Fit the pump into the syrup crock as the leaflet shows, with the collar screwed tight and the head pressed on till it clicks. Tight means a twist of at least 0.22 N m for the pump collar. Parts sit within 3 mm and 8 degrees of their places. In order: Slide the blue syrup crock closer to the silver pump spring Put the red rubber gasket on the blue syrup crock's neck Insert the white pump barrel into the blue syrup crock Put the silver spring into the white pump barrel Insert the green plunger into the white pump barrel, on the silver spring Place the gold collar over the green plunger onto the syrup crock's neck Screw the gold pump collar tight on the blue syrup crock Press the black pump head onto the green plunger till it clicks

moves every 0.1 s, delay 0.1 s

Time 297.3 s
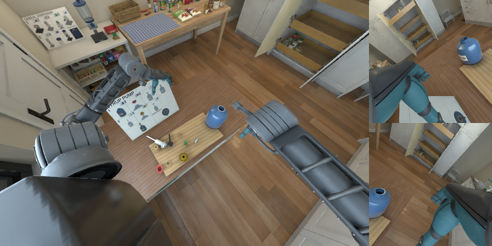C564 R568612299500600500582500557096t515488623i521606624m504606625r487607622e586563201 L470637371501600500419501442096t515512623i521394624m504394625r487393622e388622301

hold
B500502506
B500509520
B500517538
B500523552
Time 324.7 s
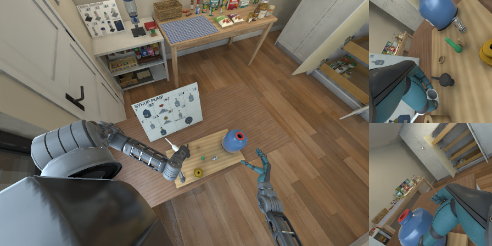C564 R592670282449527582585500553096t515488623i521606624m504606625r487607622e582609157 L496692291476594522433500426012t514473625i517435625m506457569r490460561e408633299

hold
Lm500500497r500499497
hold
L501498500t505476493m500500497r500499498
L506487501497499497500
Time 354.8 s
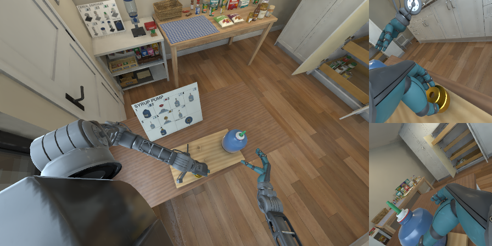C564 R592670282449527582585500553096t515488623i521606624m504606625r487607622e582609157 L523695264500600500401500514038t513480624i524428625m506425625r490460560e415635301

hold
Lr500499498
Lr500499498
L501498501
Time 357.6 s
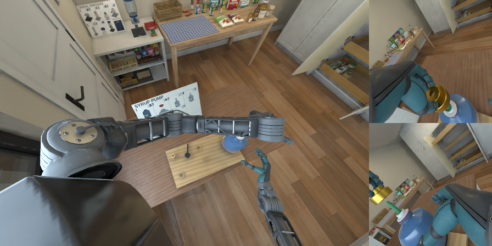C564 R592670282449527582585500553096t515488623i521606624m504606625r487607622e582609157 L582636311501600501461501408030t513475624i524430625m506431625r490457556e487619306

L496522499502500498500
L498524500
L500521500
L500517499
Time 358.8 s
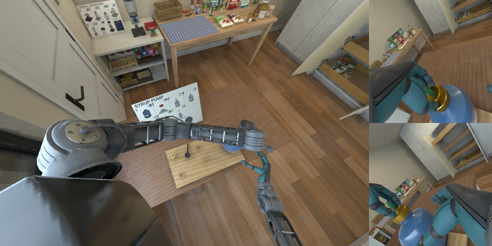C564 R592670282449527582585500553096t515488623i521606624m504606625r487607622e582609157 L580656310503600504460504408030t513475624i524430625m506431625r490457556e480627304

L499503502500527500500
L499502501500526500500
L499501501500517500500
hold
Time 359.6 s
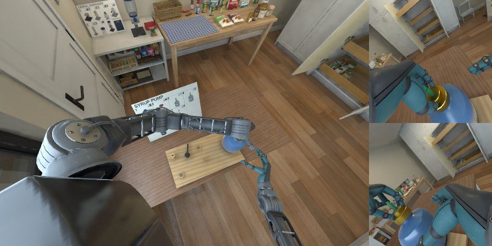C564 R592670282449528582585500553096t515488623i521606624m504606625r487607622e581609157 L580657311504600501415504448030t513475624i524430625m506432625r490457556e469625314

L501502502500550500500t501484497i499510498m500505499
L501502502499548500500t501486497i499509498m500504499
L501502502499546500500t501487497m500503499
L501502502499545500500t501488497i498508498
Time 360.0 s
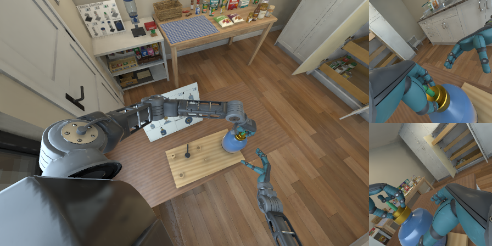C564 R592670282449527582585500553096t515488623i521606624m504606625r487607622e582609157 L581657311504600499401504517030t513476624i525430625m506431625r490457556e465617325

L501502502499544500500t500487497
L502502502499545500500t500486497i498509498m500504499
L502502501499548500500
L502501501499541500500
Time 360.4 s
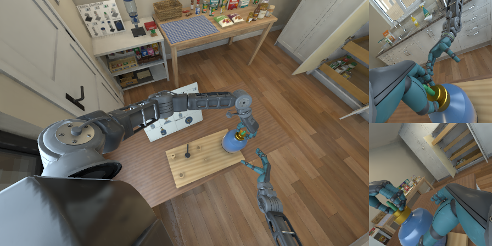C564 R592670282449527582585500553096t515488623i521606624m504606625r487607622e582609157 L582657311502600496432504573031t514476624i524429625m506431625r490457556e475610325

L501501500500522500500
L500501500500507500500
hold
L501501501
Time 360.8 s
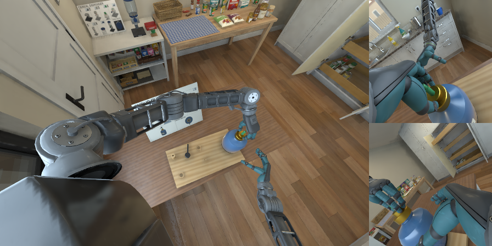C564 R592670282449527582585500553096t515488623i521606624m504606625r487607622e582609157 L582657311501600495456505590031t514475624i524429626m506431625r490457556e486606320

hold
hold
L501501501501503500500t499493499i499506499m500503499
L501501501501502500500t500499500i500501500m500501500
L501501500502485501500t500502500i500498500m500498500
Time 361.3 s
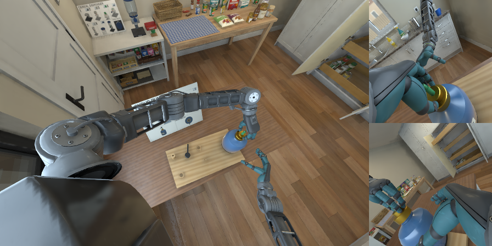C564 R592670282449527582585500553096t515488623i521606624m504606625r487607622e582609157 L582657311501600495458505591031t514476624i524429626m506431625r490457556e487605320

L499501499504465502500t500504500i500496500m500496500e465512519
L498500497504455502500t500509500i500491500m500490500r500501502e460516517
L499499496502452501500t501523499i499480499m500480500r500501505e465528500
L500500498501450499500t501507500i499493500m500493500r500502506e473538484
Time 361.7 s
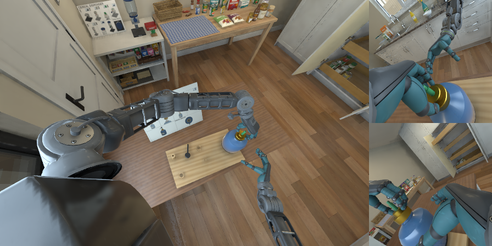C564 R592670282449527582585500553096t515488623i521606624m504606625r487607622e582609157 L582657311499600500419499559045t514483624i525421626m506423625r490458557e476609325

L500503500501450499500t501512500i499490500m500489500r500502506
L500505501500450499500i500496500r500501505
L501506501501449500500t500506500e498521478
L500507499501446500500r500500502
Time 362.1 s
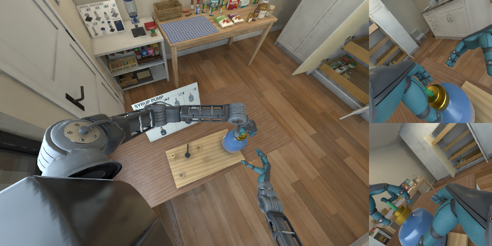C564 R592670282449527581585500553096t515488623i521606624m504606625r487607622e582609157 L581659311500600500401500489073t515497624i524409626m506410625r490460564e468622319

L500507499501444500500
L500506500501442500500t500498500i500502500m500501500
L500505500501441500500t500496500i500501500m500502500
L500505499502442501500t500499500m500501500e540496462
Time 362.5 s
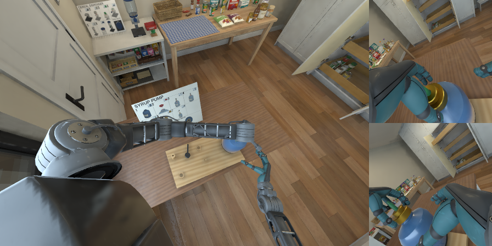C564 R592670282449527581585500553096t515488623i521606624m504606625r487607622e582609157 L581662311501600499441499419073t515497624i524409625m506409625r490460566e474629305

L500503499502459501500i500501500e532492474
L500500499501482501500t500501500
hold
hold
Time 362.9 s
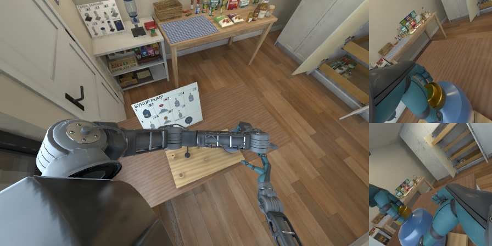C564 R592670282449527582585500553096t515488623i521606624m504606625r487607622e582609157 L581663311501600500484500401071t515496624i524410625m506410625r490460566e486628294

hold
hold
L500500500500503500500t500492500i500508500m500508500
L500500500500509500500t500488500i500512500m500512500
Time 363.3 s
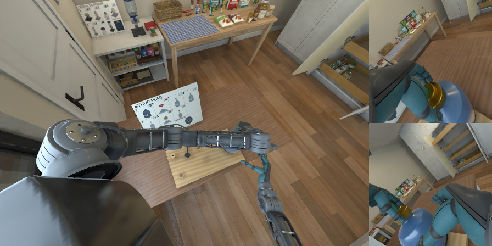C564 R592670282449527582585500553096t515488623i521606624m504606625r487607622e582609157 L581663311500600500484500401071t515496624i524410625m506410625r490460566e486628294

L500501500500527500500t500489500i500511500m500512500
L500501500500546500500t500495500i500512500m500512500
L498501501500556501500t500498500i499500500m500501500e463500538
L499501500499558501500t499491499i499500499m500502498r500500498
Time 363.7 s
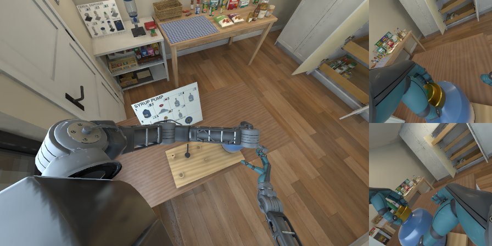C564 R592670282449528581585500553096t515488623i521606624m504606625r487607622e582609157 L582663311500600500440500420052t516489625i524423626m506422626r490460566e478630300

L499502500499557500500t499485498i499503499m500503498r500500497
L499501501499556499500t498485498i500505499m500505498
L500500501499553500500t498485498i500508499m500508499r500500497
L501501502498550500500r500500497
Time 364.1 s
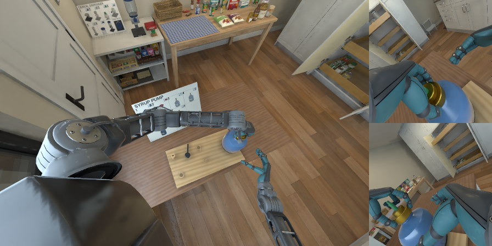C564 R592670282449527582585500553096t515488623i521606624m504606625r487607622e582609157 L581663310499600501400500490051t516487624i524421625m506420625r490460563e467625315

L501501502498548500500
L501500501499548500500i499507500r500500497
L501500502499548500500e531478501
L501500502499550500500
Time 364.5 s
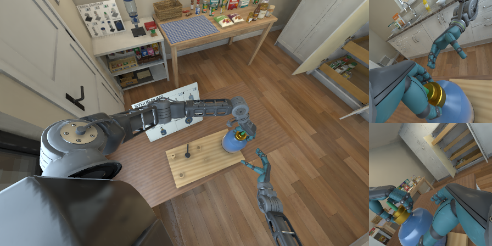C564 R592670282449527582585500553096t515488623i521606624m504606625r487607622e582609157 L581663310499600501418499557051t516488624i524421625m506421625r490460559e473617321

L502500502499550500500t498489499i499505499m500505499r500499498
L501500501499536500500t499496500i500502500m500502500r500499500
L501500501500516500500t500501500i500499500m500499500r500500501
L500501501500488500500t500503500i500497500m500497500
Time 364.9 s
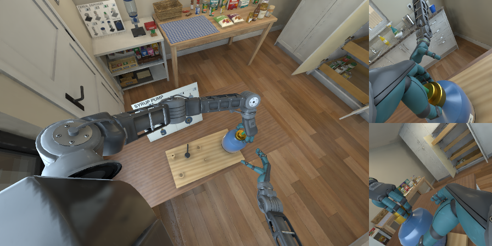C564 R592670282449527582585500553096t515488623i521606624m504606625r487607622e581609157 L582663310500600500464500593053t517488624i524420625m506420625r490459558e489608317

L500501501501463500500t499505500i500496500m500496500
L499501500500451500500t498513500i499487500m500488500r500501503e454531510
L499500498500448500500t499510500i499488500r500501505e461539491
L500499499500448500500t499505500i499493500r500500505e469539480
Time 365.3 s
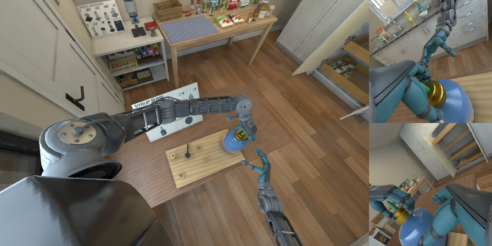C564 R592670282449527581585500553096t515488623i521606624m504606625r487607622e582609157 L582663311499600500422499562071t516497625i524410626m506412625r490460560e478615320

L500499500501448499500r500500504
L500500501501447499500t499496500i500504500m500502500
L500500500501446500500t500496500i500501500r500500501e497521472
L500500499501444500500t500497500i500503500r500500501
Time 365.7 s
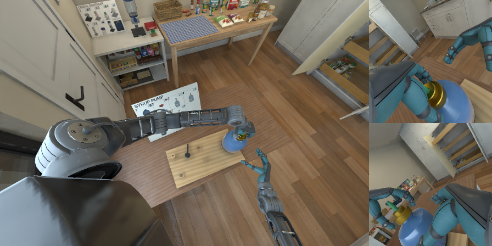C564 R592670282449527581585500553096t515488623i521606624m504606625r487607622e582609157 L581663311500600500401500489074t515498624i523409626m506409625r490460565e468628312

L500500499501442500500t500496500m500503500
L500499500501440500500t499500500m500501500
L500499500501439500500t500501500
L500500498502442501500e541486473
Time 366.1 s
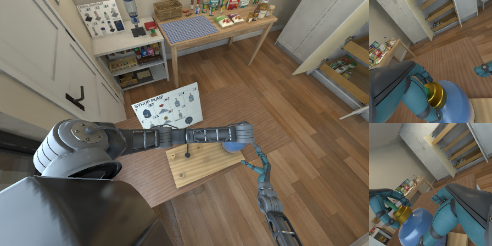C564 R592670282449527581585500553096t515488623i521606624m504606625r487607622e582609157 L581663311501600498443499418069t515495624i523410626m506411625r490460566e474634296

L500500498502462501500
L500499500502485501500
Le503497502
hold
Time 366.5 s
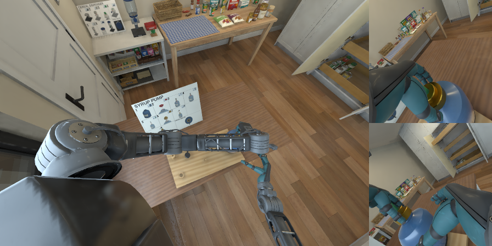C564 R592670282449527582585500553096t515488623i521606624m504606625r487607622e582609157 L581663310501600500485500401070t515496624i523410626m506411625r490460566e486630288

hold
L500500500
hold
L500500500500501500500t500490500i500509500m500511500
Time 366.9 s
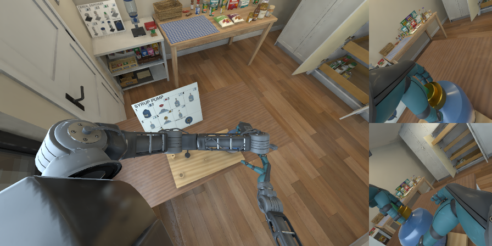C564 R592670282449527582585500553096t515488623i521606624m504606625r487607622e582609157 L581663310500600500485500401070t515496624i523410626m506411625r490460566e486630289

L500500499500504500500t500489500i500511500m500512500
L500500500500516500500t500489500i500510500m500512500
L500500501499536500500t500502500i500511500m500511500e473507526
L500500501499551500500t500497499i500501499m501502499e465501545
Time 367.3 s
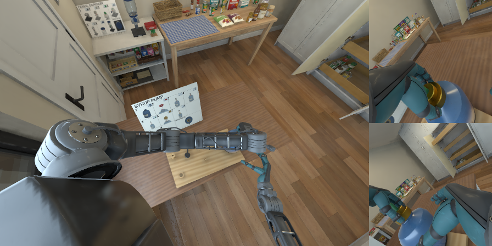C564 R592670282449528581585500553096t515488623i521606624m504606625r487607622e582609157 L581663310500600500468500405053t515489625i524420626m506421626r490460566e483631291

L500501500499557500500t500490499i500501499m500503498r500499498
L499501499499557501500t499482498i499502499m500503498r500500497
L500501500499556500500t499484499i499504500m500505499r500500497e479484536
L501500501499554500500t499485499i499508500m500509499r500500497
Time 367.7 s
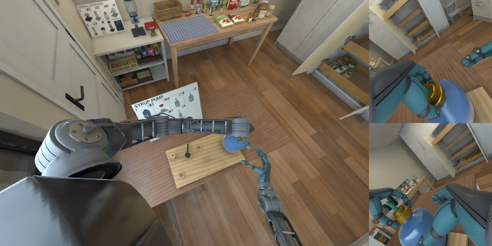C564 R592670282449527582585500553096t515488623i521606624m504606625r487607622e582609157 L581663310499600501409499459052t516488624i523420625m506421625r490460564e470629308

L500500501499551500500r500500497
L501501501498549500500t499485498r500500497
L501501502498548500500i500506499r500500497
L501501502499548500500
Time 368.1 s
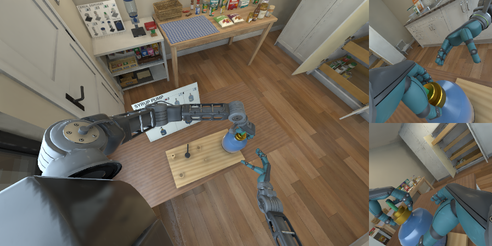C564 R592670282449527582585500553096t515488623i521606624m504606625r487607622e582609157 L581663310500600501405499532052t516488625i523422626m506422625r490460560e469621319

L501501502499550500500t499486498m500507498r500499497
L501501501499552500500t498487499m500507499
L501500501499545500500t498493500i499503500m500504500r500500499
L501500501499528500500t499500500i500501500m500501500r500501502
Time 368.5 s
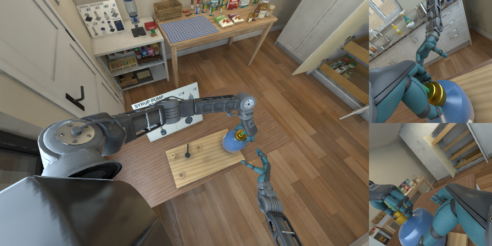C564 R592670282449527582585500553096t515488623i521606624m504606625r487607622e582609157 L582663310501600500451500587052t517488624i524421625m506421625r490459557e483612318

L501500501500503501500t499502500i500498500m500498500
L500501501501474501500t499504500i500496500m500496500
L499501500501455501500t499510500i500489500m500488500r500500502
L498501498500449500500t499511500i499486500m500487500r500500504e457539496
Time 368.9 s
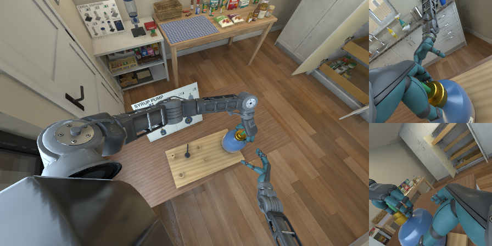C564 R592670282449527582585500553096t515488623i521606624m504606625r487607622e581609157 L582664311500600501442499582059t516491625i524417625m506418626r490460559e485611317

L500499499500448499500t499506500i499491500m500491500r500500505e466542481
L500500500500447499500i499498500r500500504
L500499501500447500500i500501500r500500503e482525481
L500499501501447500500t500499500r500500502
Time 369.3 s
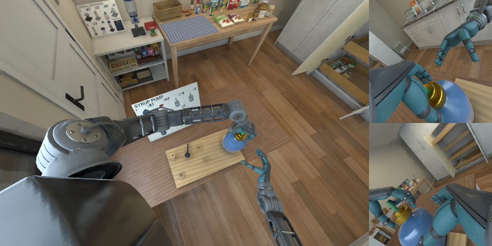C564 R592670282449528581585500553096t515488623i521606624m504606625r487607622e582609157 L581663311500600500402500518078t515500625i523407626m506407626r490460564e470626313

L500500499501445500500t500495500i500501500m500502499r500500501
L500500499501443500500t500499500i500500499m500500499
L500500499501441500500t500494500i500503500m500503499r500500499
L500500500502440500500t500499500i500501500m500501500r500500501
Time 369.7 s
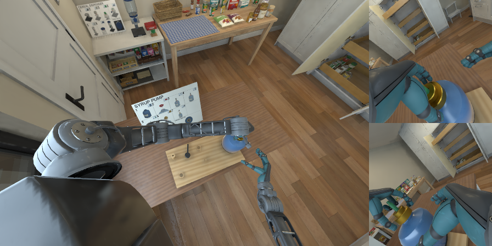C564 R592670282449527581585500553096t515488623i521606624m504606625r487607622e582609157 L581663311500600499419499441074t515497625i524408625m506408625r490460566e470633301

L500500499501439501500t500493500i500503500m500504500r500500499e540490467
L500500498501451501500t499501500m500501501r500500501e536482486
L500499499502474501500i500501500
Lm500499500
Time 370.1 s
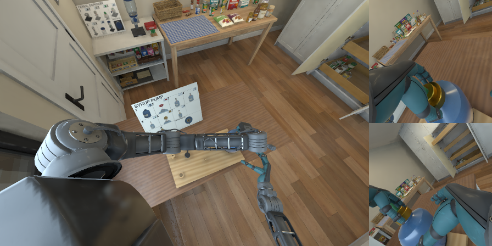C564 R592670282449528582585500553096t515488623i521606624m504606625r487607622e581609157 L581663310501600499478499403067t515493625i524410625m506411625r490460565e484631289

Lt500502500
hold
hold
L500500500500503500500t500497500i500505500m500505500
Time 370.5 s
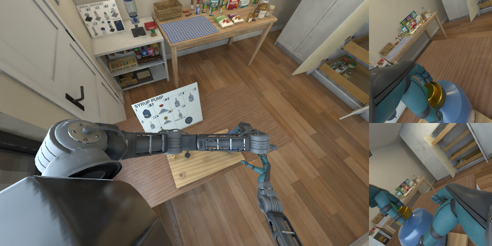C564 R592670282449527582585500553096t515488623i521606624m504606625r487607622e582609157 L581663310500600500484500401071t515496625i524410625m506410625r490460566e486630289

L500500501500509500500t500490500i500512500m500512500
L500500501500528500500t500490500i500512500m500512500
L501500501500547500500t500490500i500512500m500512500e467502542
L499501501499556500500t500500499i500501500m501500500e463495552
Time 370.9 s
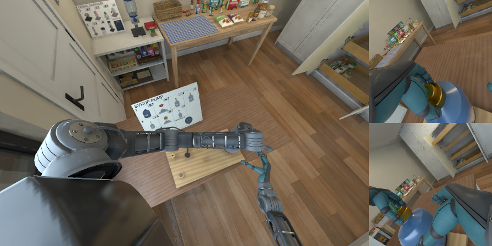C564 R592670282449528581585500553096t515488623i521606624m504606625r487607622e581609157 L581663311500600500457500410054t515489625i524420625m506420625r490460566e482631292

L499501501499558501500t500494499i500501499m500501499r500500498
L499501499499558500500t499487499i499503500m500503499r500500497
L500501499498556500500t500486499i499506500m500505499r500500497
L501501500498553500500t500485499i499510500m500508499r500500497
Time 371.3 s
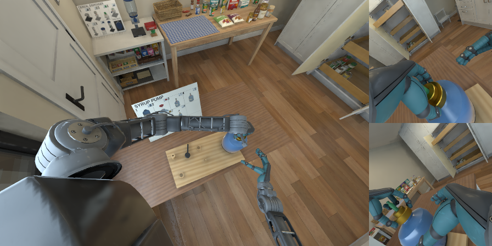C564 R592670282449527582585500553096t515488623i521606624m504606625r487607622e582609157 L581664311499600501404500472053t515488624i524420625m506420625r490460564e468628311

L501501500499550500500i500510499m500509499r500500497
L500501501499549500500r500500497
L500501501498549500500r500500497
L500501501499549500500
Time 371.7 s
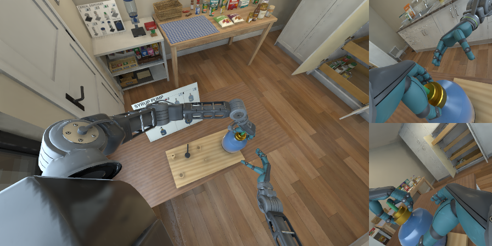C564 R592670282449527582585500553096t515488623i521606624m504606625r487607622e581609157 L582664311500600501410499544051t515488625i524421626m506422625r490460560e470620319

L500501500499551500500t500487499i499508499m500506499r500499497e542473495
L501501501499550500500t500490499i499506499m500505499
L501500501499536500500t500496500i500502500m500502500r500500501
L500500501500516500500t499501500i500499500m500499500
